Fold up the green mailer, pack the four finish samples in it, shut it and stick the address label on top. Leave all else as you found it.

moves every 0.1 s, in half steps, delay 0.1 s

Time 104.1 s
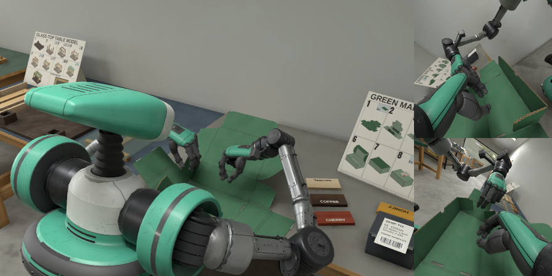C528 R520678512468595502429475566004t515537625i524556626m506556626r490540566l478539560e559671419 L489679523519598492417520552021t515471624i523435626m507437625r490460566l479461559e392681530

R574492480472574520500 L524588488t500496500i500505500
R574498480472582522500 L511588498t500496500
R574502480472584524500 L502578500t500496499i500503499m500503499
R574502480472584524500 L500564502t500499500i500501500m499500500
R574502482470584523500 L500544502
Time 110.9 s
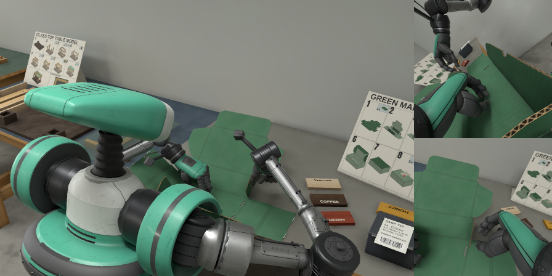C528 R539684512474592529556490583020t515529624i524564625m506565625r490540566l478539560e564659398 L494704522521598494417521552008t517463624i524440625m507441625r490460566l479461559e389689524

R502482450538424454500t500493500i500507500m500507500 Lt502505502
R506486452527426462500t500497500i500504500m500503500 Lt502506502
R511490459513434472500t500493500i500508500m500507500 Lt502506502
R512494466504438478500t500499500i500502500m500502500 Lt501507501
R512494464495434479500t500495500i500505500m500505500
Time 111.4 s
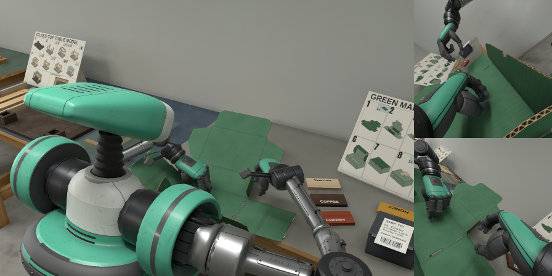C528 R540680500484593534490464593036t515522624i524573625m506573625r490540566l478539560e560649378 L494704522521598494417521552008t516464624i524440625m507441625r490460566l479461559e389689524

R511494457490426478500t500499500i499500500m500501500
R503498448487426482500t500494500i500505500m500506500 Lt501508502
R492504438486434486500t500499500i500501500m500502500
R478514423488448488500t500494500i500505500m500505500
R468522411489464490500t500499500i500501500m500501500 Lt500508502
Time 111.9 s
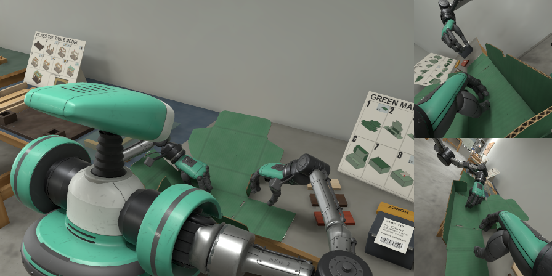C528 R540681485486598517436478574044t514518624i524576625m506577626r490540566l478539560e560648378 L494704522521598494417521552009t516465624i524440625m507441625r490460566l479461559e389689524

R461530404491474494500t501494500i500506500m500505500 Lt500508503
R457532404492480497500t501499500i500501500m500501500 Lt500509503
R461542416492484499500t500494500i500505500m500505500
R469556432494488499500t500490500i500509500m500509500e469468456 Lt500509502
R483576459496492501500t500485500i500515500m500514500
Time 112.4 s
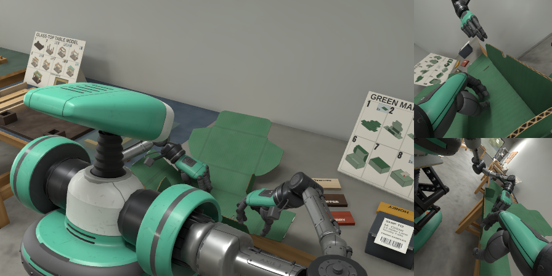C528 R530691462489599510423485563058t515510624i524584626m506584626r490540566l478539560e552636363 L494703521521598494417521552009t515464625i524440625m507441625r490460566l479461559e389689524

R494590485t500483500i500516500m500517500 Lt500510502
R507578509t500485499i500515499m500515499
R518546525498500500500
R528510539m500504500
R534486548 Lt500511501
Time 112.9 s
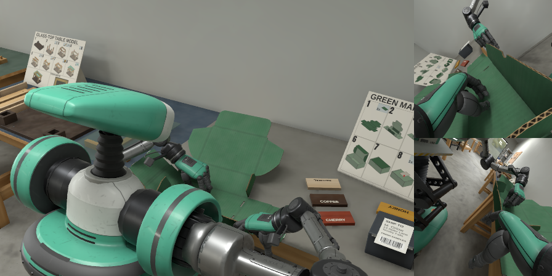C528 R532706464488599509423485561096t515491624i524604625m507604625r490540566l478539560e555642368 L494703521521598494417521552009t515465625i524440625m507441625r490460566l479461559e389689524

R535476557
R528478560500498500500
R518480562500496500500 Lt499511502
R505482564500496500500
R489484563500494498500m499501499
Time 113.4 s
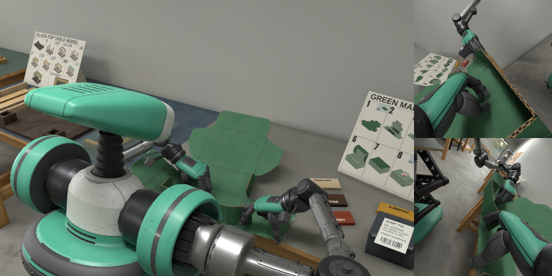C528 R538700479488599509421485560096t515490624i524604625m507603626r490540566l478539560e561652381 L494704521521598494417521552010t515466624i524440625m507441625r490460566l479461559e389689524

R476486559500492498500m498502499
R461486550500488500500 Lt499511503
R449490540500488500500e507516552
R441496525500488500500
R439504512500486500500m501501500
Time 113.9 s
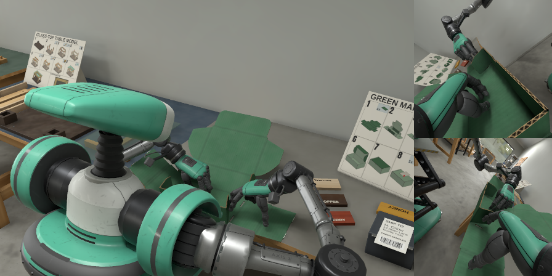C528 R528697491488599507416486552096t515490624i524602625m505604625r490540566l478539560e563659395 L494703521521598494417521552010t515466624i524440625m507441625r490460566l479461559e389689524

R445510501500490500500m501500500
R458512495500494500500
R477506494m500499500
R490502498
hold
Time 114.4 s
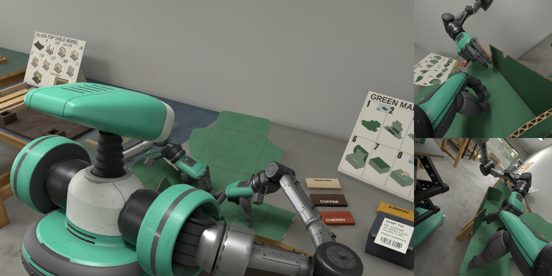C528 R519699490487599506413486547096t515490624i524603625m506604625r490540566l478539560e563660397 L494703521521598494417521552010t515465624i524440625m507441625r490460566l479461559e389689524

hold
Ri500501499
hold
hold
Ri501499501
Ri500496502
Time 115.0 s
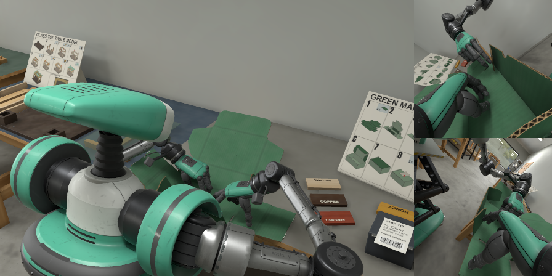C528 R519699490487599507413485547096t515490624i523604624m506604625r490540566l478539560e563660397 L494703521521598494417521552010t515465624i524440625m507441625r490460566l479461559e389689524

R512498502500502500500
R528494505500504500500i500495501
R547488500500506500500
R562484492500506500500 Lt499512502
R562476480500506500500i501501500
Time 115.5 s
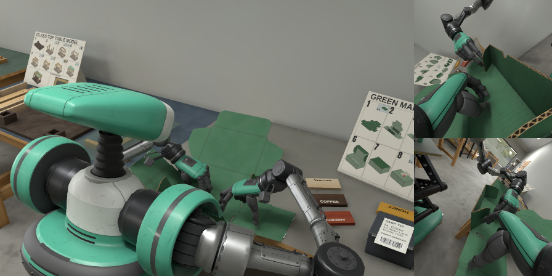C528 R527697489487599507415485550095t515490624i523598626m506604625r490540566l478539560e563659395 L494703521521598494417521552010t515465624i524440625m507441625r490460566l479461559e389689524

R550464470i500504499
R526450464i500505499
R506438465498500502500t500503501i500502500m500498501
R496440477488508510500i500499500m500497500
R493450491474518522500t500504501i500498500m500498500
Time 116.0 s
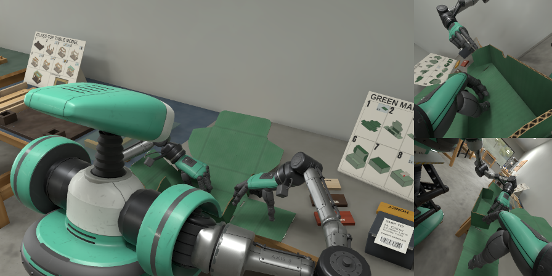C528 R533684481485599506417484553095t515492624i524602626m506602625r490540566l478539560e563653387 L494703521521598494417521552010t515466624i524440625m507441625r490460566l479461559e389689524

R498466514455530537500t500506500i500496500m500495500e508506538
R501480533441540551500t500506500i500495500m500494500e509516556
R506488546435546558500t500509500i500490500m500489500e506522562
R509492552435548560500t500502500i500499500m500498500e503522555
R503496545453550561500i500501500m500499500
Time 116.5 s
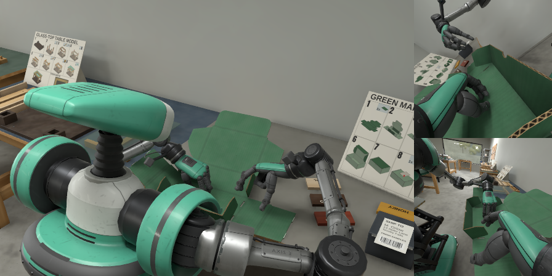C528 R532677487440576475449488585076t515502625i523593626m506592625r490540566l478539560e564656399 L494703521521598494417521552010t515466624i524440625m507441625r490460566l479461559e389689524

R491502531476554557500t500503500i500497500m500496500
R478504510505554545500t500510500i500489500m500489500
R464504496525550535500t500511500m500488500
R457506491534548528500t500510500i500490500m500488500 Lt499512501
R465506492527540519500t500510500i500489500m500488500e476490425
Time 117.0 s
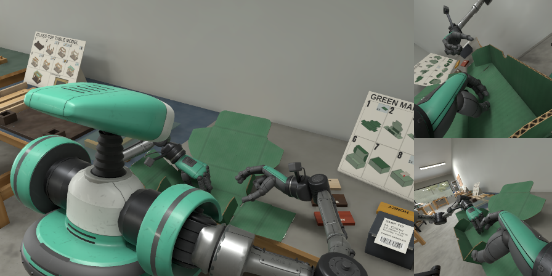C528 R524676492411545510496472596056t515511625i524584626m506581625r490540566l478539560e561656382 L494703521521598494417521552010t515466624i524440625m507441625r490460566l479461559e389689524

R476506496516526511500t500510500i500489500m500495500e480512452
R482506497511516508500t500508500i500495500m500495500e481528470 Lt499511502
R486504500511514508500t500503500i500496500e480536474
R488502498511514508500m500499500e478536476
R488506498509514506500t500507499i500494499m500496499r500500499l501500499e478536476 Lt499510503
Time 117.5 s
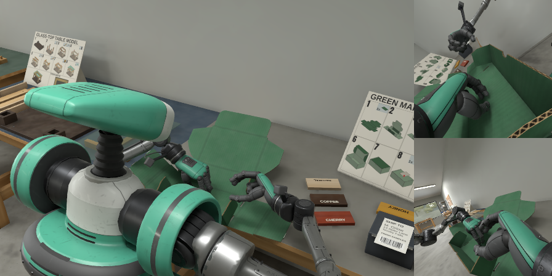C528 R520677492411535531516461591037t515521625i524573626m506573625r490540566l478539560e555662373 L494704521521598493417521552011t515466623i524440625m507441625r490460566l479461559e389689524

R486504498509512506500t500501500i500499500m500499500r500500501l501500500e477534478
R486504498511512508500e475536480
R486504498511512508500i500502500r500500501e471540481 Lt500510503
R486510498511514508500t500501500i500499500m500499500e461550479
R484524497512518510500e441574476
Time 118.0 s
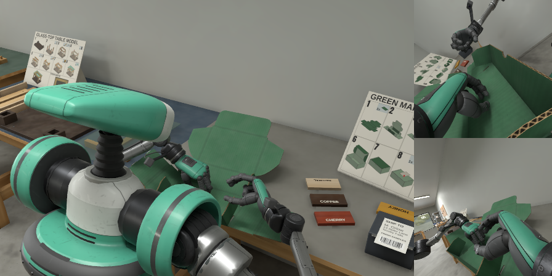C528 R516678491414526544529454584034t515522625i524571625m506571625r490540566l479539560e548672368 L494703521521598494417521552010t515465624i524440625m507441625r490460566l479461559e389689524

R486536502512520510500e426586479
R492536511509516508500e440574496
R500522522504510503500e465550512
R507510534502508502500e484538524
R509502540501510504500e489534529
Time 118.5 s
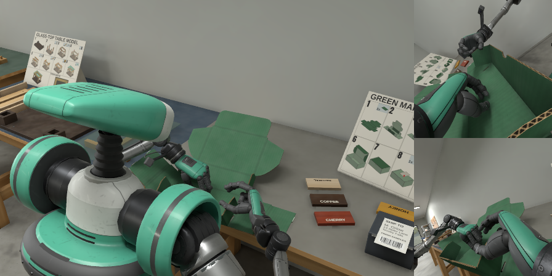C528 R515683495419518556542451576031t516524625i524570626m506570625r490540566l479539560e535689368 L494703521521598494417521552010t515465624i524440625m507441625r490460566l479461559e389689524

R511502542499512504500t498499500e487534530
R511504540500510502500e485534530
R512506538502510502500e485532530
R508508534e487528528
R509512528500504500500e490520523
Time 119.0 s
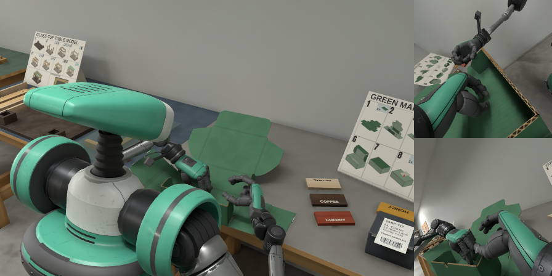C528 R518684505424515563549451572031t516524625i524570626m506570625r490540566l479539560e532697376 L494703521521598494417521552010t515465624i524440625m507441625r490460566l479461559e389689524

R509512520t497499499e495514517
R508512513500502500500e496508511
R505512509
Rt493497500
Rt492496500
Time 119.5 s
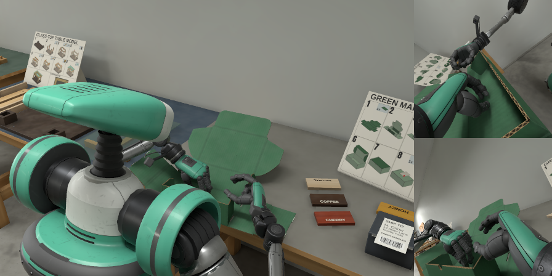C528 R519685508424515563550452572030t520526624i524570626m506570625r490540566l479539560e532698379 L494703521521598494417521552010t515465624i524440625m507441625r490460566l479461559e389689524

Rt491495500 Lt500511501
Rt490495500
Rt489495500 L500508502
R501508504t488495500 L497486504
Rt487495500 L495456503
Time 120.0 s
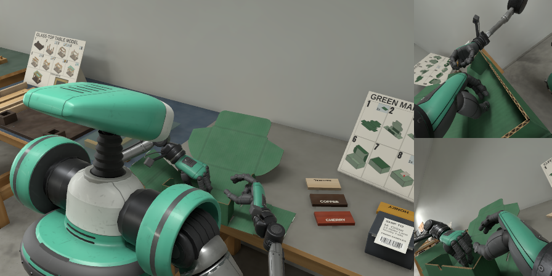C528 R519685508424516563550452572031t519524624i524570626m506570625r490540566l479539560e533698378 L494703521520598493417521552015t515471625i524440625m507441625r490460566l479461559e389689524

Rt486495500 L493418505t501502501
Rt486496500 L489396506t501494499
R502510502t486496499 L484392511498496502500t500494499i500499500m500499500
Rt486496499 L476404522493488503500t500497499i500496500m500495500
Rt486497499 L458426544483472507500i500496500
